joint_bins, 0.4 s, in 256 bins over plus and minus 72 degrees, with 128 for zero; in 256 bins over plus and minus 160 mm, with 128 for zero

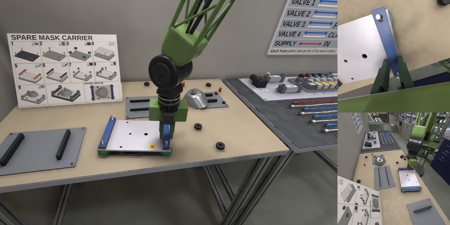R joints -8 39 116 0 25 57, 758 100 38, 0 0 -100, -75 -66 0, 21. Torso joints 641. Base. Camera 500 435 446, 49 -65 -58, -77 -64 6

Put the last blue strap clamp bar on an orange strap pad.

128 129 128 128 127 128 86 128 128 128 128
